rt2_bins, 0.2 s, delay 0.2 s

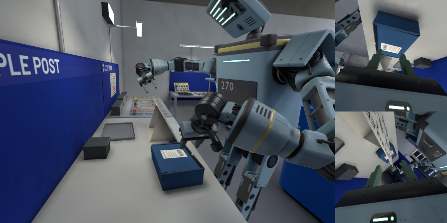R 393 -448 329, -22 75 -62, -86 15 49, 55. L 385 149 192, -3 -58 -82, 100 -6 0, 50. Base. Camera 650 646 460, -32 -91 -25, -95 32 3

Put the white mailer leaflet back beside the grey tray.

0 118 120 154 128 128 128 93 128 128 128 128 128 128 140 128 128 128
